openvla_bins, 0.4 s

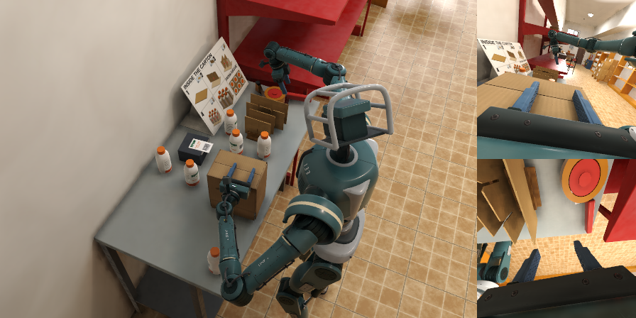R 226 -344 2041, 37 66 66, 26 -75 60, 66. L 21 39 1674, 34 -72 60, 94 26 -22, 66. Base. Camera 2432, -1 -63 -78

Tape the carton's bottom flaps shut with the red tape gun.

128 128 128 128 128 128 152 127 142 118 128 128 128 153 134 112 128
